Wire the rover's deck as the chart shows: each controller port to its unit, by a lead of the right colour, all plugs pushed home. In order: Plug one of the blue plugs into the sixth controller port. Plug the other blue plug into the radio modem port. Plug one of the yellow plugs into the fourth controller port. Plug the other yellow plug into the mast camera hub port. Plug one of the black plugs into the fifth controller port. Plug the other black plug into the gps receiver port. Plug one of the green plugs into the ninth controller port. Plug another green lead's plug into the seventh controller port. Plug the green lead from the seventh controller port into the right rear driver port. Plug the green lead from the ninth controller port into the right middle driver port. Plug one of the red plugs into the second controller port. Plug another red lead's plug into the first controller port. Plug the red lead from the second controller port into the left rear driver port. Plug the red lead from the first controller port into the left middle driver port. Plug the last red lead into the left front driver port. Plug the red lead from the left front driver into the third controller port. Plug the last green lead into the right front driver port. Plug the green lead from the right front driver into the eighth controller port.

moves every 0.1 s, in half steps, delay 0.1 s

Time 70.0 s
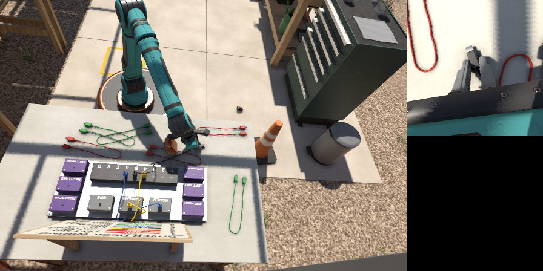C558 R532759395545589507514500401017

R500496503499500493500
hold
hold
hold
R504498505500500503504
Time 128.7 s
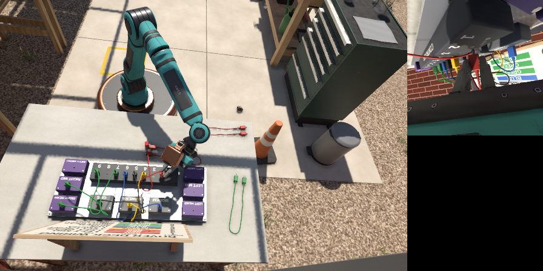C558 R492742349439552440570500429016

R498510501
R497510503
R496510501
R496510501
R496512501
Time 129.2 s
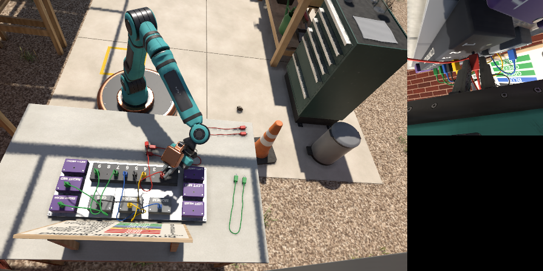C558 R492744349439551439571500429016

R496514501
hold
hold
hold
hold
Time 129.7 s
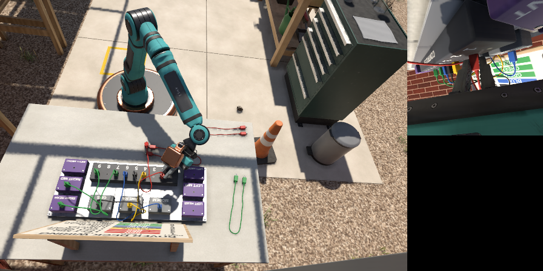C558 R492745349439551439571500429016

hold
R496500501
R496496501502502499515
R497496503502502499508
hold
R500494503500500500500
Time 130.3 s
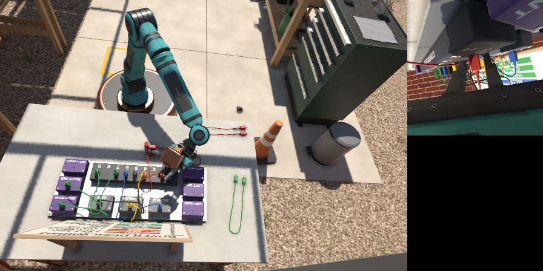C558 R492746349439552440570500429025

R501492504
R510478512
R519462523502496499500
R531444532506484492500
R534434532514470486500
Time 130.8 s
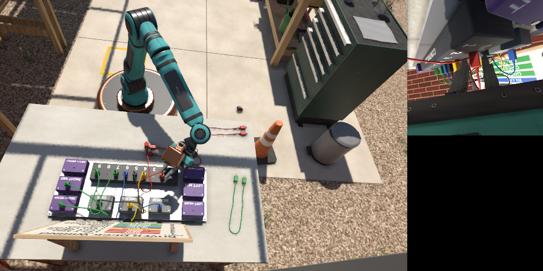C558 R493743351439552440570501429024

R536432528526452479500
R533436522537438475504
R528446518542428476500
R521454519545426479500
R511466527547426482500
